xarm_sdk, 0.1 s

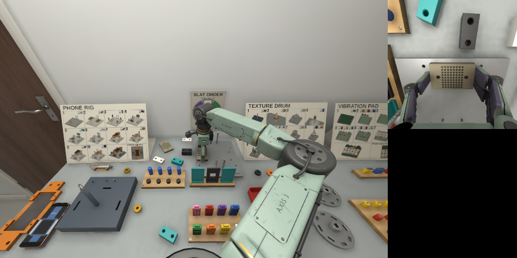R 743 -44 36, 0 0 -100, 100 -1 0, 87. Base. Head 0 36. Camera 244 0 557, 81 0 -59, 0 -100 0
arm.set_servo_cartesian([743.0, -43.9, 36.1, -179.8, -0.1, 89.7])
arm.set_gripper_position(618)
base.move(0.0, 0.0, 0.0)
head.move(0.0, 36.0)

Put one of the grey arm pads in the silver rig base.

arm.set_servo_cartesian([743.0, -43.9, 28.1, -179.9, -0.1, 89.6])
arm.set_gripper_position(565)
head.move(0.1, 36.0)
